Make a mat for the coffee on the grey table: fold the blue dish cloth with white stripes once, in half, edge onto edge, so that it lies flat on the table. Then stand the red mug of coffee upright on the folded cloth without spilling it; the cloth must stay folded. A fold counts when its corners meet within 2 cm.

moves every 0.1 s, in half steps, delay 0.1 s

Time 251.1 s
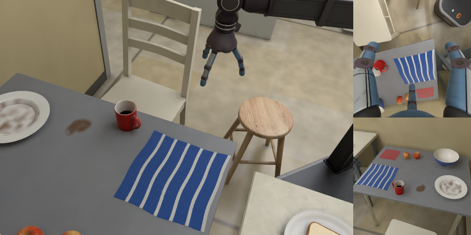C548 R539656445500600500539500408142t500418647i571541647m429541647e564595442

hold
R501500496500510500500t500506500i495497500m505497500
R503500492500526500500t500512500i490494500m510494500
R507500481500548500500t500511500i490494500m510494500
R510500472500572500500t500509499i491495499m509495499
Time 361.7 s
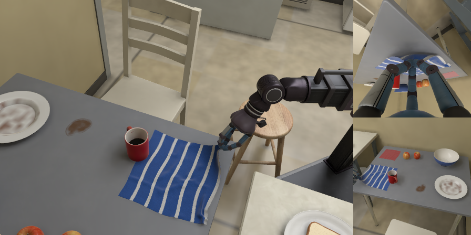C548 R550708408460590482488476404000t500496648i503506649m490506647e601653420

R502536502528500438500
R498522500525500444500
R498512498518500455500
R498504500512500472500
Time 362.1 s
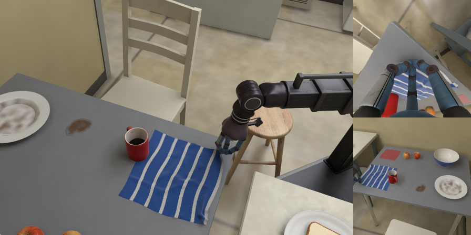C548 R551714408491599496483495402000t500496648i503506649m490506647e584653413

R498500500506500485500
hold
hold
R500500498
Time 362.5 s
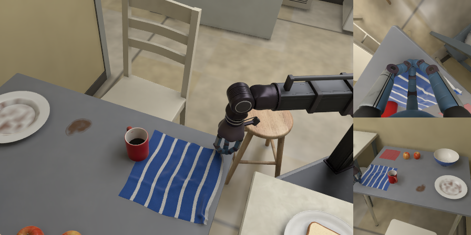C548 R551715409500600500483500402000t500496648i503506649m490506647e577653411

hold
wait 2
R500500502490500503500
R499498504479502507500
R495494509463506513500
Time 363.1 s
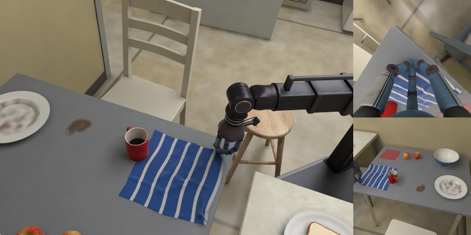C548 R551715408499600498483498402000t500496648i503506649m490506647e577653413

R488486514452512517500
R481476521446518518500
R471464526442524516500
R466456529441528512500
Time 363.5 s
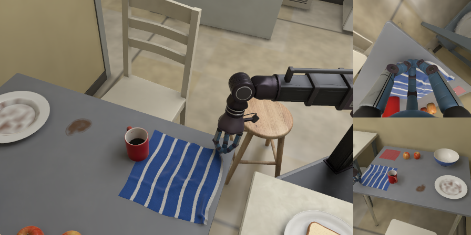C548 R550713409492597477479476405000t500496648i503506649m490506647e580653423

R458448534443532508500
R453446537444534502500
R447442540445536496500
R441444540446538489500
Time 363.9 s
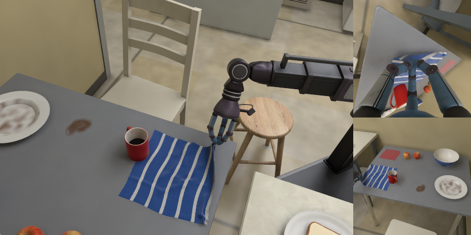C548 R542704414480583448464444425000t500496648i503506649m490506647e579653444

R435446541449540483500
R429452542454542476500
R423460541459542469500
R419472540467544464500
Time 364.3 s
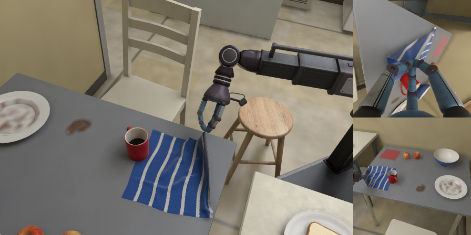C548 R532696420474569433444432452000t500496648i503506649m490506647e571653457

R416486538474544459500
R416502534485544454500
R416518532493544452500
R417532528503542451500
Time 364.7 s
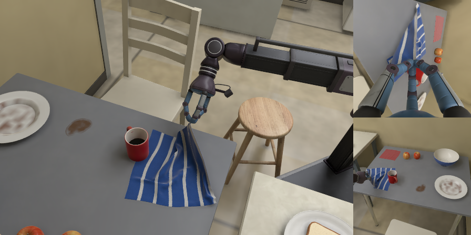C548 R521693425473565429424440474000t500496648i503506649m490506647e562653462

R418542523513542452500
R424550519522540453500
R428554516528540456500
R433556513535538459500
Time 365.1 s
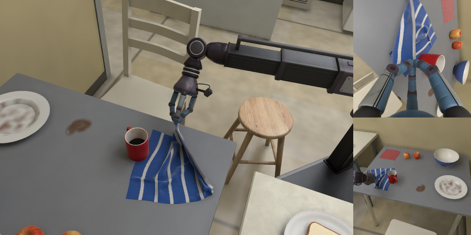C548 R506700430477577441406467493000t500496648i503506649m490506647e543653460

R439556510539538462500
R445552508545534463500
R452546505550532467500
R460538504554526470500
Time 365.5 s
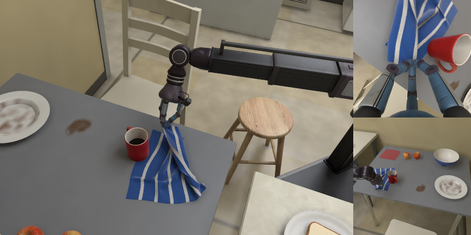C548 R498709432484590459401485506000t500496648i503506649m490506647e533653452

R468528500557520474500
R478518499552514479500
R486510498542508482500
R494504499527504488500
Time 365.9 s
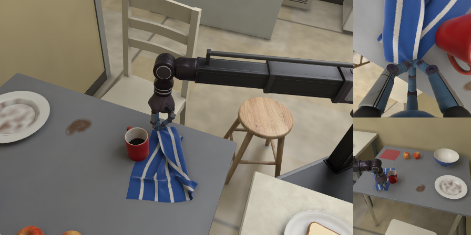C548 R493714433495599488401497516000t500496648i503506649m490506647e521653438

hold
hold
hold
hold
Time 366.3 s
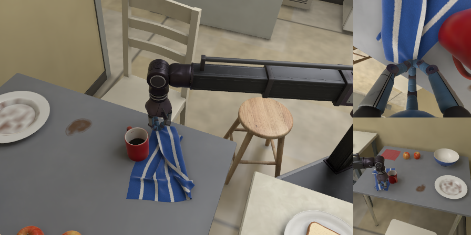C548 R492715433500600500401500517000t500496648i503506649m490506647e517653432

hold
hold
R500500500491500505500
R500498502479500509500
R503492504464500515500
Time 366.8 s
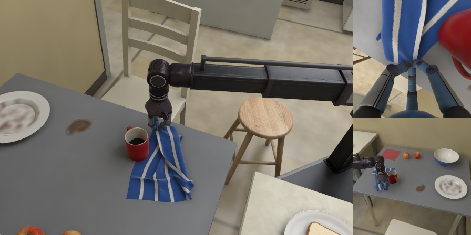C548 R492715433499600498401500517000t500496648i503506649m490506647e517653432

R507482505450498519500
R510472503443494524500
R516458502439490527500
R524448499442484530500
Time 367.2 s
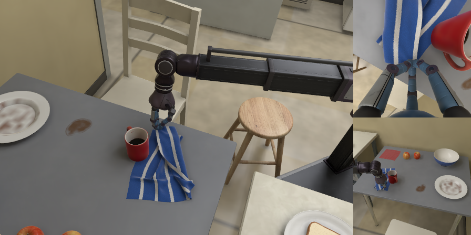C548 R493712433490596472402494516000t500496648i503506649m490506647e523653444

R533440493444480534500
R547436489451472539500
R556434484458468544500
R566438481468462547500
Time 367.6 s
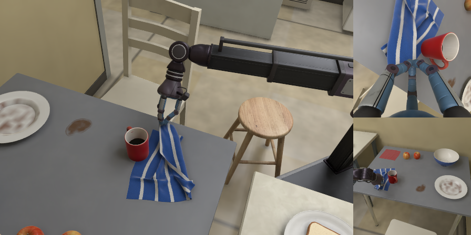C548 R499701430477578442403477507000t500496648i503506649m490506647e538653461

R571442476475460550500
R579450473485460553500
R583458472491460554500
R587468470499458555500
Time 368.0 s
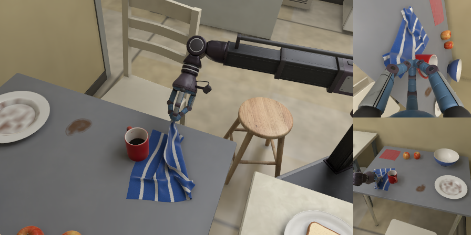C548 R509693427472565430411454492000t500496648i503506649m490506647e548653464

R588480468507458553500
R590492467515458550500
R590502467521458550500
R588514468526458545500
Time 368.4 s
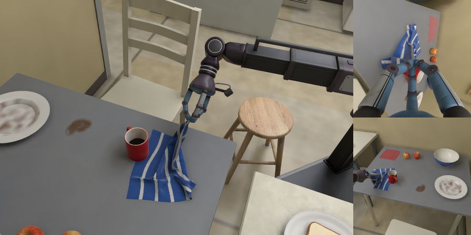C548 R523690422471560426432432472000t500496648i503506649m490506647e564653461

R586524468532456542500
R584534466537456537500
R580542469543458532500
R575552469548460524500
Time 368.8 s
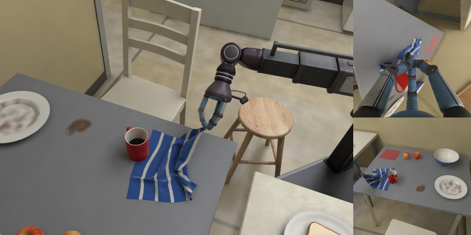C548 R538695416474568431461427443000t500497648i503506649m490506647e579653452

R569558472553460517500
R557564474557464506500
R548564479561468500500
R534562483563476491500
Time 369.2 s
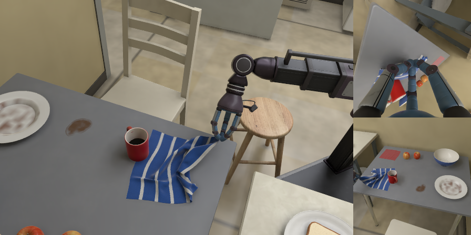C548 R548703413480582446478443421000t500497648i503506649m490505647e584653443

R522556487565482485500
R512546488564490479500
R505534491563494477500
R501522494556498478500
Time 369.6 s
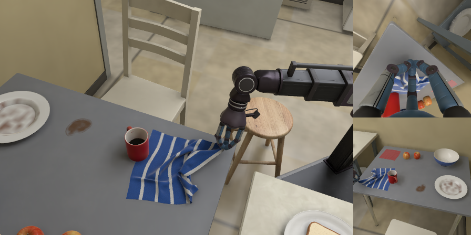C548 R552712411491597476483474405000t500497648i502506649m490505647e583653428

R497512496544500484500
R498504498529500490500
hold
hold
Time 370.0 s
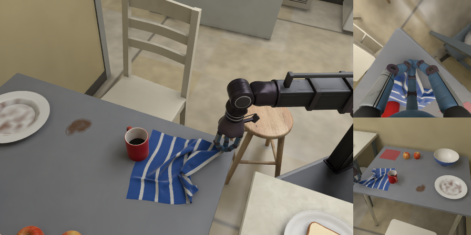C548 R552715411499600499483499401000t500497648i502506649m490505647e577653414

hold
hold
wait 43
R500498500490502503500
R500498502481502507500
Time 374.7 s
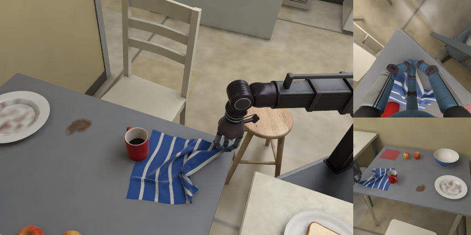C548 R552715411500600500483500401000t500497648i502506649m490505647e577653414

R501492504465506513500
R499484504452508517500
R495474507444512518500
R491464507440516518500
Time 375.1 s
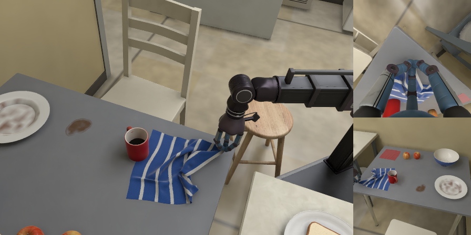C548 R551713411493598481480480404000t500497648i502507649m489505647e581653425

R485456508439522514500
R479448509441526512500
R469442512442528506500
R462436515444530502500
